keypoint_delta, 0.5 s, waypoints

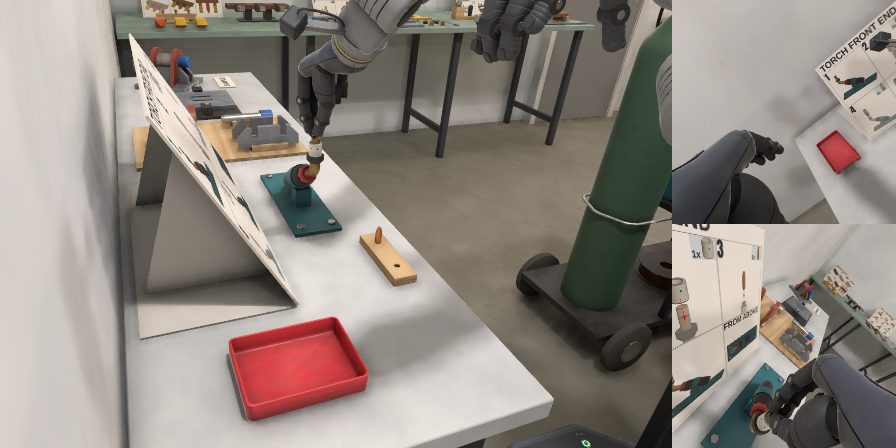R -18 250 719, -5 100 8, -49 -9 87, 0, tips 16 38 124, 23 52 125, 6 55 125, -10 40 63, -21 39 57. L 168 62 402, 0 100 0, 94 0 33, 96, tips 15 12 123, 21 -106 124, 4 -106 125, -13 -107 122, -28 -104 102. Base. Camera 421, 2 50 87, 100 -5 0

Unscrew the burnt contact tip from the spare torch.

R504498504500501499489501490t498512496i499494499m500493497r500501495l500501496 L500500500
